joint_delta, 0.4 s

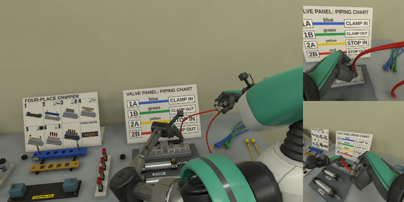R joints 36 32 -13 123 52 -85 60, 489 -103 1156, 6 66 -74, 100 -9 1, 0, tips 17 36 107, 19 52 108, 7 44 66, -10 42 58, -21 41 53. L joints 61 30 -64 79 63 -42 50, 613 7 972, -5 -61 -79, -100 8 0, 3, tips 15 -34 124, 16 -58 126, 6 -45 63, -10 -43 57, -22 -42 51. Torso joints 325. Base. Camera -272 415 1673, 85 -26 -45, -32 -95 -6

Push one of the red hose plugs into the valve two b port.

Rt501506497i501495497m500500500r500500500l500500500 L505494493500479493512497t501491497i501509498m500500500r500500500l500500499
